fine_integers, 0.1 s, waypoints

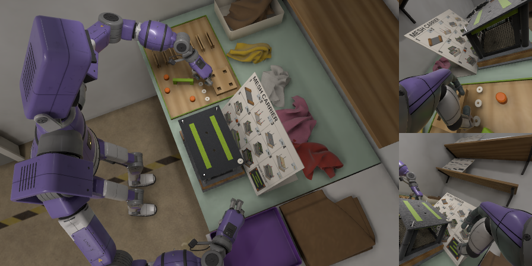R 516 -260 235, 14 53 -84, 60 63 50, 34, tips 15 23 124, 24 71 125, 6 71 125, -10 40 66. L 458 340 78, 0 -1 -100, -77 64 0, 15, tips 17 -26 107, 17 -68 108, 6 -44 74, -10 -41 66. Base. Camera 454 -413 1414, -2 35 -94, 100 -8 -5
51630,-26037,23518,-10035,-27908,-8821,3360,1522,2259,12405,2361,7103,12525,606,7135,12529,-1009,4033,6593,45843,33964,7827,13311,-28387,56,1543,1716,-2558,10657,1717,-6848,10817,622,-4354,7425,-975,-4056,6564,0,0,0

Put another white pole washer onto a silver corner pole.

51649,-26020,23540,-10033,-27906,-8818,3365,1528,2171,12423,2366,7069,12529,634,7088,12534,-1005,4050,6580,45227,36566,4438,12591,-28789,-29,1604,1711,-2558,10657,1714,-6847,10813,624,-4352,7342,-973,-4058,6571,-15,-11,0
